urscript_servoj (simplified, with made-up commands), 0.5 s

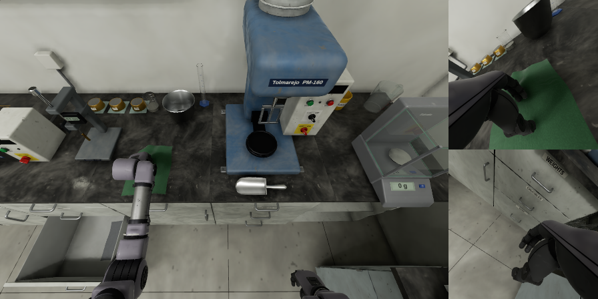R joints -46 0 132 0 -74 0, 132 -270 757, -43 0 -90, 90 0 -43, 41, tips 15 19 124, 23 75 125, 5 75 125, -11 40 66, -27 38 59. L joints 21 7 82 -3 -67 16, 598 350 835, 0 -1 -100, -96 -28 1, 48, tips 15 -15 124, 23 -77 126, 5 -79 125, -11 -40 66, -27 -38 59. Torso joints 470. Base. Head 0 57. Camera 230 0 1570, 54 0 -84, 0 -100 0
right: servoj([-0.7987, 0.0018, 2.2985, 0.0056, -1.2995, 0.0006])
right: rq_move(145)
right: set_thumb([0.015, 0.019, 0.124])
right: set_index([0.023, 0.075, 0.125])
right: set_middle([0.005, 0.075, 0.125])
right: set_ring([-0.011, 0.040, 0.066])
right: set_little([-0.027, 0.038, 0.059])
left: servoj([0.3628, 0.1241, 1.4228, -0.0470, -1.1692, 0.2834])
left: rq_move(127)
left: set_thumb([0.015, -0.015, 0.124])
left: set_index([0.023, -0.077, 0.126])
left: set_middle([0.005, -0.079, 0.125])
left: set_ring([-0.011, -0.040, 0.066])
left: set_little([-0.027, -0.038, 0.059])
set_torso([0.470])
set_base([0.000, 0.000, 0.0000])
set_head([-0.0009, 1.0016])

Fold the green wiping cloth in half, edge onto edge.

right: servoj([-0.8016, 0.0031, 2.3002, 0.0068, -1.2989, 0.0016])
right: rq_move(144)
right: set_thumb([0.016, 0.018, 0.125])
right: set_middle([0.005, 0.075, 0.126])
right: set_ring([-0.012, 0.040, 0.066])
left: servoj([0.4035, 0.0454, 1.3186, -0.3356, -1.2215, 0.6678])
left: rq_move(121)
left: set_index([0.023, -0.080, 0.126])
left: set_middle([0.005, -0.080, 0.126])
left: set_ring([-0.011, -0.039, 0.066])
set_head([0.0013, 1.0016])
